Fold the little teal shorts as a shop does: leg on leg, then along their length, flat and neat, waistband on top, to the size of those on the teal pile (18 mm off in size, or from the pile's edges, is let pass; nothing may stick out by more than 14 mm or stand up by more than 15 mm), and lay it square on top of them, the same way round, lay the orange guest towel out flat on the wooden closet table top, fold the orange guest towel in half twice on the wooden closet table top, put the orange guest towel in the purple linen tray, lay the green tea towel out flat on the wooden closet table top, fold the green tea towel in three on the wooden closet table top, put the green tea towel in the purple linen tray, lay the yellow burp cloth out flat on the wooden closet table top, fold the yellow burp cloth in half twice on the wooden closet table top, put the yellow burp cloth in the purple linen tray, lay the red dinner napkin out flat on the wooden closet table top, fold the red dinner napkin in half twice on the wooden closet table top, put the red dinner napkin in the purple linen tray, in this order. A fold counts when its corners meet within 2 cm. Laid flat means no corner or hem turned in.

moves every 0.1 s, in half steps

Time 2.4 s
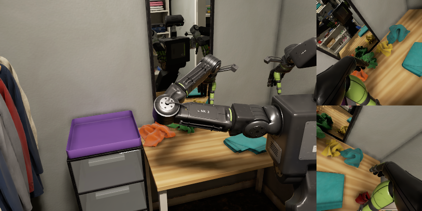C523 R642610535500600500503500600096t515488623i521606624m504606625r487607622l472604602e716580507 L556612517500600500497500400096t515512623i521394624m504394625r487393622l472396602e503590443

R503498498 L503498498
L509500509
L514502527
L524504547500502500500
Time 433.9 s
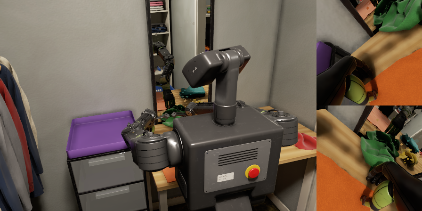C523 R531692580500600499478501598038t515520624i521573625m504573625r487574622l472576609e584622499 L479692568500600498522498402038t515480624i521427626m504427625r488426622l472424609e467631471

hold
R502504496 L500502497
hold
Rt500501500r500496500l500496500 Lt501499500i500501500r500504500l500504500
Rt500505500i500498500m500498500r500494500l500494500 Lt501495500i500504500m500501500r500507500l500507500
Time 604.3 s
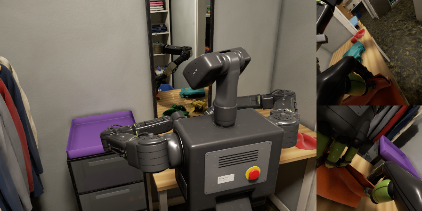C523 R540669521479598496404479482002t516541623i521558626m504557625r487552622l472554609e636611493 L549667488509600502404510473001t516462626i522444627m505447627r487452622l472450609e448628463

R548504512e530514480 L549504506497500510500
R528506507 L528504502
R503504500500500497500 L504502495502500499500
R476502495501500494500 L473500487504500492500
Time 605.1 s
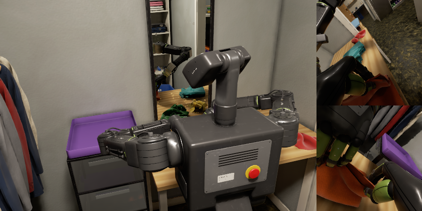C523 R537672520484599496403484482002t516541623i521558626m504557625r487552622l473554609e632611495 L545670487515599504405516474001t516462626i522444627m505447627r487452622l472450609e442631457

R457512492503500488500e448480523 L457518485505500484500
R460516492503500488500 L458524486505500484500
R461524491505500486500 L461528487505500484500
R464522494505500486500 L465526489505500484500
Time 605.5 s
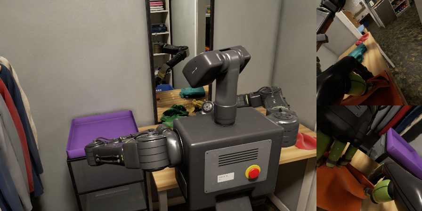C523 R529676518494600498402494482002t516541623i521558626m504557625r487552622l473554609e621607499 L536675485527596508408528474001t516462625i522444627m505447627r487452622l472450609e433634445

R466524495504502485500 L469532488504500485500
R469526495504502485500 L473536490504500485500
R474526494505500486500 L476536491504500485500
R479522495503500490500 L480532493504500485500
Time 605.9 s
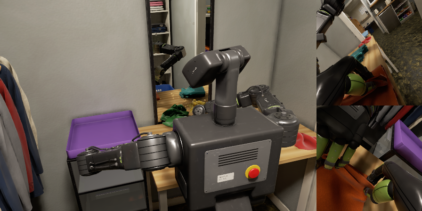C523 R523682517505600501402505482002t516541623i521558626m504557625r487552622l473554609e610606502 L531682483538592510411539476001t516461625i522443627m505447627r487451622l472450609e428638435

R486516498502500493500 L488524494503500490500
R494508499502500496500e480494503 L496512495502500496500
hold
L500500497
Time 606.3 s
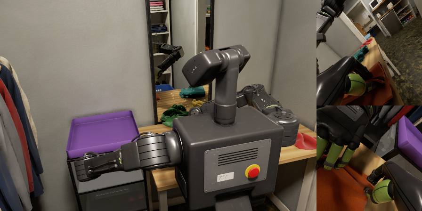C523 R521685517508600502402509482002t516540623i521558626m504557625r487552622l473554609e606605502 L529685483542590512413544476001t516461625i522443627m505447627r487451622l472450609e427640431

hold
hold
R497500500 L499500496
R494502499 L496502495
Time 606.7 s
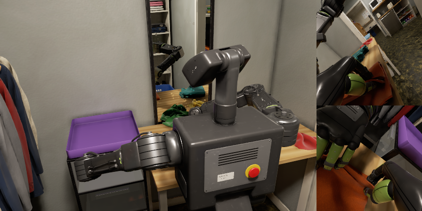C523 R520685517508600502402508482002t516540623i521558626m504557625r487552622l473554609e606606502 L529685483542590512413543476001t516461625i522443627m505447627r487451622l472450609e427640431

R490504497 L492506493
R486504498 L491506491
R486504498 L491504491
R489502498t501512496m500496499 L492502493
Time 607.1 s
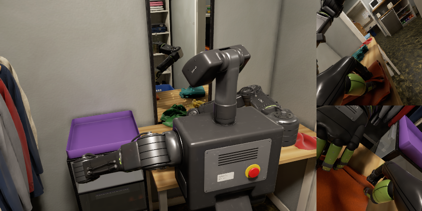C523 R517686516508600501402509482002t516540623i521558626m504557625r487552622l473554609e603607502 L526686482542590512413544476001t516461625i522443627m505447627r487451622l472450609e426640429

R493500500t501511496i500491497 L495502494t502470486i498520492m499509495r500500499l500498500
R496498501t501510496i500492497m500497499 Lt500487495i499509496m499502497r500495499l499495500
Rt500506498i500494498m500498499r500502500l500502500 Lt499503499i499498498m499494499r500490500l500491500
R500498500t499499500i499499499m500501500r500505500l500505500 L501500494t499505499i498496498m500494498r501489500l501489500
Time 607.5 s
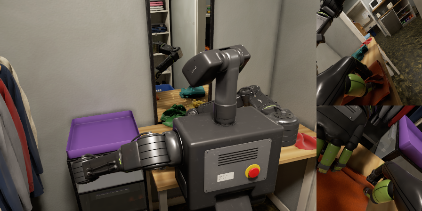C523 R516687516508600502402509482003t516540623i521558626m504557625r487553622l473555609e602607502 L526687482542590512413544476006t515463625i522442626m504443626r487444622l472443609e426640428

R499498498t499495501i500502500m500503500r500507500l500506500 Lt499506499i498497498m500495499r501492500l501492500
Rt499494501i500502500r500506500l500506500 Lr500497500
Rt499494501i500502500 Lt500502500i499500500m500499500
Rt499493500i500504500m500504500r500505500l500506500 Lt500503500i501497500m500497500r500498500l500496500
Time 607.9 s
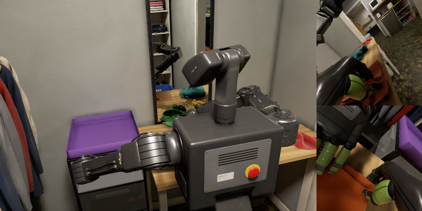C523 R516687516508600502402508482011t515533624i521560625m504560625r487560622l473562609e602607503 L526687482542590512413543476013t515467624i520439625m504439625r487439622l472437609e426640428

Rt500496500l500504500
L500498497
Lr500499500
Rt500496500i500504500m500504500r500504500l500504500 Lt501504500i500496500m500496500r500496500l500497500
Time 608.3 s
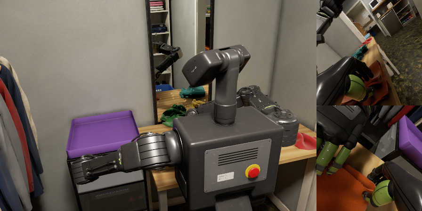C523 R516687516508600502402508482018t515530624i521563625m504563625r487564622l473566609e602607503 L526687482542590512413543476018t514470624i521436625m504436625r488436622l472434609e426640428

L502498499
hold
hold
Rt500496500i500504500m500504500r500504500l500504500 Lt500504500i500497500m500496500r500496500l500496500
R500496497 L499498498
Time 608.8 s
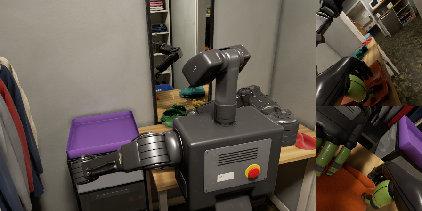C523 R516687516508600502402508482027t515526624i521568625m504568625r487568622l473570609e602607503 L526687482542590512413543476027t515474624i521432625m504432625r488432622l472430609e426640428

hold
R499498498
Rt500498500i500502500m500502500r500502500l500502500 Lt500502500i500497500m500498500r500498500l500497500
R499498498 L500498497
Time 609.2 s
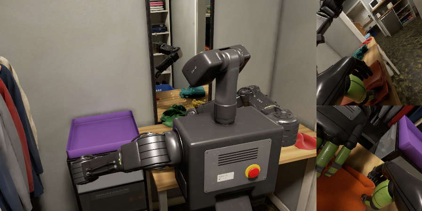C523 R516687516508600502402508482033t514523624i521571626m504571625r487572622l473573609e601607503 L525687482542590512413543476033t515477624i521430625m504429625r488429622l472427609e425640428

R498498497 L498498497m500499500
R492496496 L493496498498500501500
R489494495500500503500 L490496497500500503500
R486492495 L488494497500500503500
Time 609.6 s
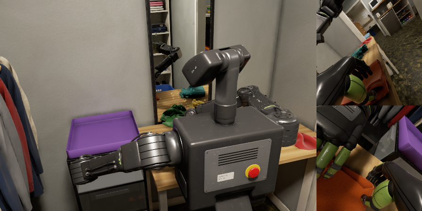C523 R514686516508600501402508482036t514522624i521572626m504572625r487573622l473575609e600607503 L524687481541590511413543476036t515478624i521427625m504428625r488427622l472425609e425639427

R489490495 L486492495498500504500
R493486498499500506500 L489488495498500507500
R497482500499500508500 L495484496497500510500
R499472498498500514500 L499470498498500514500
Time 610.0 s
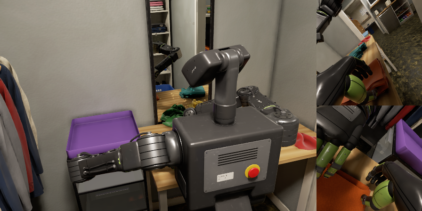C523 R512684515504600501402504482036t514522624i521572626m504572625r487573622l473575609e601608503 L521685481537592510411538475036t515478624i521427625m504428625r488427622l472425609e423636427

R500462497497500517500 L502460499497500517500e496464528
R502462496498500514500 L503460498496500515500e497468527
R503470498498500511500 L503470498495500511500e500478520
R502482499 L502482499
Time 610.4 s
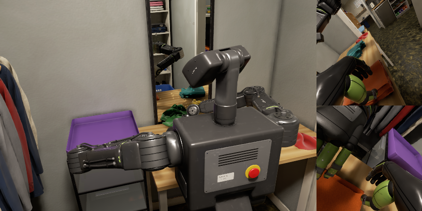C523 R511677515494600499402494482036t514522624i521572626m504572625r487573622l473575609e606608502 L520678480527596507408528474036t515478624i521427625m504428625r488427622l472425609e422630431

hold
R500498497
hold
hold
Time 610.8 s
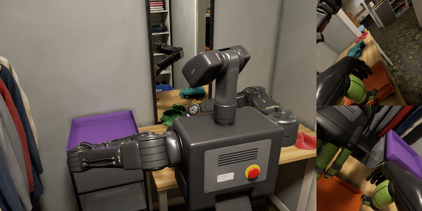C523 R511676515493600499402493482036t514522624i521572626m504572625r487573622l473575609e607608502 L520677480527596507407528474036t515478624i521427625m504428625r488427622l472425609e422629432

hold
R503498498
R504498499
R504498499
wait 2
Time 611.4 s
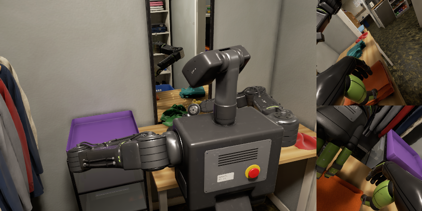C523 R511676515493600499402493482036t514522624i521572626m504572625r487573622l473575609e607608502 L520677480527596507407528474036t515478624i521427625m504428625r488427622l472425609e423629432

R505490511498502504500 L511492505499500506500
R511478525499504508500e518504497 L522482513498498514500
R517464544498504514500e526506496 L535472524495498521500
R521454556497504517500 L543468528493498525500
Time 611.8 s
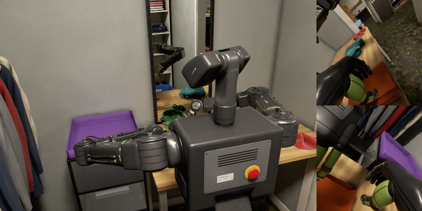C523 R513671522486599498402486485036t514522624i521572626m504572625r487573622l473575609e610609502 L525674484516599504405517473036t515478624i521427625m504428625r488427622l472425609e426628440

R525452561499506518500 L545464531493498528500
R521450559499506518500 L545462531494498526500
R517462547498506514500 L538470524495500521500
R511472532498504511500 L525480517496500515500
